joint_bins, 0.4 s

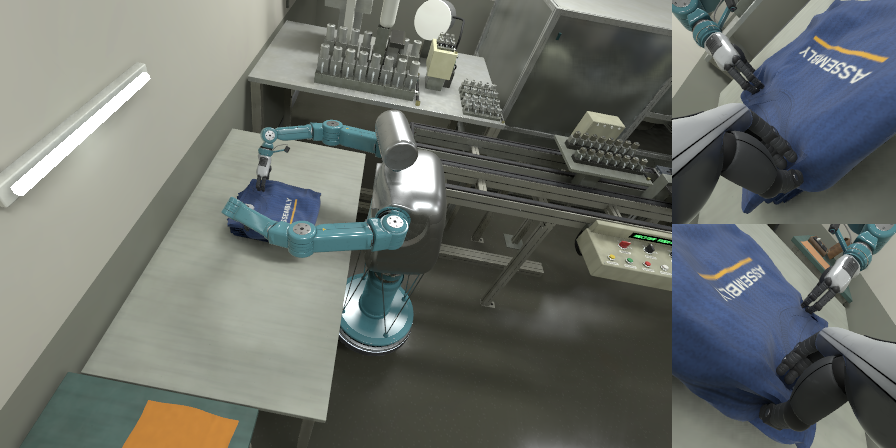R joints 95 21 -83 48 115 -71 -66, 637 -117 81, 0 0 -100, 6 100 0, 40, tips 15 19 124, 21 75 125, 4 73 125. L joints 100 25 -98 52 128 -66 -68, 630 134 80, -1 0 -100, -8 100 0, 11, tips 15 -32 124, 21 -57 126, 4 -59 125. Torso joints 221. Base. Camera 267 1103 1219, 1 -69 -73, -98 -15 13

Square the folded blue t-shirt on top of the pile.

129 126 128 128 127 128 130 71 128 131 128 128 124 128 128 123 128 128 127 128 128 127 128 130 0 128 124 128 128 133 127 128 133 128 128 128 128 128
